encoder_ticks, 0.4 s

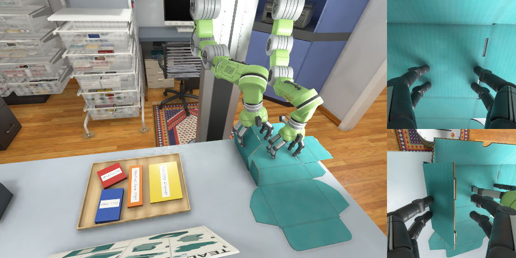R joints -6 0 79 25 61 -128 -35, 553 -81 993, 0 25 -97, -2 97 25, 66, tips 19 -38 141, 18 44 145, -18 44 145, -18 -47 148. L joints -14 18 24 64 49 -133 -26, 563 75 897, 2 0 -100, -1 100 0, 81, tips 18 48 146, 18 -49 147, -18 -48 146, -18 48 147. Torso joints 769. Base. Camera 1049 -426 1500, -74 16 -65, 17 98 5
1974,2054,2947,2332,2739,589,1647,66,19,-38,141,18,44,145,-18,44,145,-18,-47,148,1887,2255,2324,2771,2607,534,1748,81,18,48,146,18,-49,147,-18,-48,146,-18,48,147,769,0,0,2048

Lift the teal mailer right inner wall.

1997,2064,2935,2333,2753,577,1636,90,19,-54,147,18,53,147,-18,53,147,-18,-54,147,1887,2258,2307,2765,2595,553,1735,66,18,47,147,18,-44,149,-18,-48,146,-18,42,148,764,0,0,2048
